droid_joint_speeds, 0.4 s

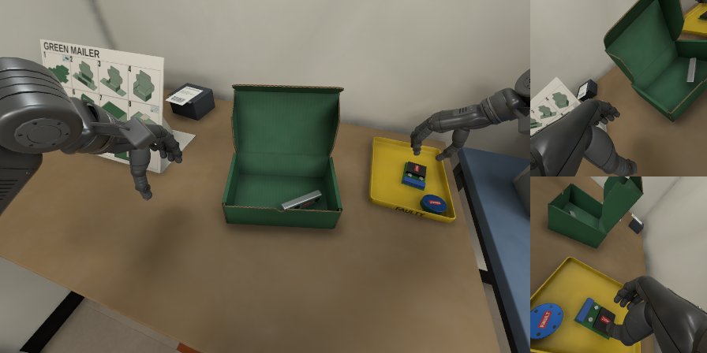R joints 85 48 -50 47 97 -86 -65, 621 -419 866, 2 -1 -100, 51 86 1, 35, tips 15 22 124, 21 72 125, 4 72 125, -12 73 122, -28 75 110. L joints 71 47 -36 125 62 -102 41, 473 196 942, 0 0 -100, -97 26 0, 83, tips 15 2 124, 21 -96 125, 4 -96 125, -12 -97 121, -28 -97 106. Torso joints 181. Base. Head 0 37. Camera 164 -1 1262, 69 0 -73, 0 -100 0

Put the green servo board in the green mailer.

[0.01, -0.02, 0.01, -0.05, 0.00, 0.00, -0.04, 0.64, 0.000, 0.000, 0.000, 0.000, 0.000, 0.000, 0.000, 0.000, 0.000, 0.000, 0.000, 0.000, 0.000, 0.000, 0.000, 0.00, 0.00, 0.00, 0.00, 0.00, 0.00, 0.00, 0.13, 0.000, 0.000, 0.000, 0.000, 0.000, 0.000, 0.000, 0.000, 0.000, 0.000, 0.000, 0.000, 0.000, 0.000, 0.000, 0.000, 0.000, 0.000, 0.000, 0.00, 0.00]
